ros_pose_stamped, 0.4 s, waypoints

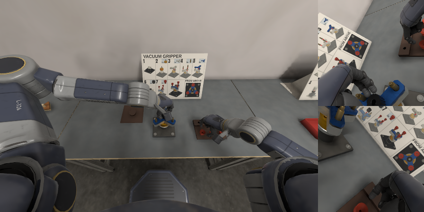R 354 -245 65, 0 0 -100, 92 39 0, 27, tips 15 18 124, 15 76 126, 6 44 74, -10 40 66, -22 39 59. L 401 -27 146, 0 0 -100, -71 70 0, 35, tips 15 -22 124, 23 -71 125, 7 -72 125, -10 -41 65, -21 -39 59. Base. Head 0 52. Camera 108 -1 589, 61 0 -79, 0 -100 0
right_pose: {position: {x: 0.3538, y: -0.2446, z: 0.0647}, orientation: {x: 0.552, y: 0.834, z: 0.000, w: 0.000}}
right_gripper: {position: 0.0272}
right_thumb: {thumb_x: 0.0153, thumb_y: 0.0177, thumb_z: 0.1240}
right_index: {index_x: 0.0152, index_y: 0.0761, index_z: 0.1256}
right_middle: {middle_x: 0.0060, middle_y: 0.0437, middle_z: 0.0743}
right_ring: {ring_x: -0.0099, ring_y: 0.0399, ring_z: 0.0658}
right_little: {little_x: -0.0215, little_y: 0.0394, little_z: 0.0591}
left_pose: {position: {x: 0.4010, y: -0.0270, z: 0.1458}, orientation: {x: 0.385, y: -0.923, z: -0.002, w: 0.000}}
left_gripper: {position: 0.0346}
left_thumb: {thumb_x: 0.0151, thumb_y: -0.0219, thumb_z: 0.1242}
left_index: {index_x: 0.0234, index_y: -0.0712, index_z: 0.1250}
left_middle: {middle_x: 0.0066, middle_y: -0.0718, middle_z: 0.1254}
left_ring: {ring_x: -0.0099, ring_y: -0.0408, ring_z: 0.0648}
left_little: {little_x: -0.0213, little_y: -0.0387, little_z: 0.0589}
base: {forward: 0.0000, left: 0.0000, turn_left: 0.000}
head: {pan: 0.000, tilt: 0.908}

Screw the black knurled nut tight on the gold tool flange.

right_pose: {position: {x: 0.3537, y: -0.2453, z: 0.0647}, orientation: {x: 0.552, y: 0.834, z: 0.000, w: 0.000}}
right_gripper: {position: 0.0267}
right_thumb: {thumb_x: 0.0154, thumb_y: 0.0177, thumb_z: 0.1240}
right_index: {index_x: 0.0151, index_y: 0.0759, index_z: 0.1256}
right_middle: {middle_x: 0.0057, middle_y: 0.0440, middle_z: 0.0744}
right_ring: {ring_x: -0.0099, ring_y: 0.0403, ring_z: 0.0656}
right_little: {little_x: -0.0213, little_y: 0.0394, little_z: 0.0588}
left_pose: {position: {x: 0.4026, y: -0.0284, z: 0.1459}, orientation: {x: 0.698, y: -0.716, z: -0.003, w: 0.001}}
left_thumb: {thumb_x: 0.0143, thumb_y: -0.0214, thumb_z: 0.1244}
left_index: {index_x: 0.0235, index_y: -0.0705, index_z: 0.1250}
left_middle: {middle_x: 0.0067, middle_y: -0.0719, middle_z: 0.1254}
left_little: {little_x: -0.0207, little_y: -0.0392, little_z: 0.0587}
base: {forward: 0.0000, left: 0.0004, turn_left: 0.000}
